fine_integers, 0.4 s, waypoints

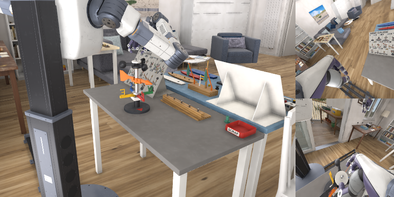R 435 -108 340, -36 0 -93, 0 100 0, 36, tips 15 12 111, 15 81 112, 6 44 72, -10 41 62, -22 39 56. L 419 402 513, 5 -13 -99, -94 -35 0, 0, tips 15 -38 125, 16 -56 126, 6 -44 74, -10 -40 66, -22 -39 59. Base. Camera -754 -812 598, 82 44 -36, 47 -88 0
43532,-10815,34014,52,-27779,49,3552,1455,1194,11067,1495,8115,11203,600,4376,7210,-973,4109,6218,-2176,3903,5574,41857,40180,51285,25083,-17456,1806,0,1513,-3832,12460,1602,-5574,12579,628,-4354,7442,-965,-4042,6619,-2164,-3938,5902,0,0,0

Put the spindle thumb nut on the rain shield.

43520,-10832,34821,53,-27751,28,3575,1546,1196,11062,1499,8167,11157,601,4343,7357,-970,4037,6558,-2181,4009,5825,41870,40168,51281,25082,-17456,1803,45,1447,-3856,12444,1578,-5582,12579,628,-4358,7455,-973,-4084,6555,-2129,-3926,5925,-1,0,-2
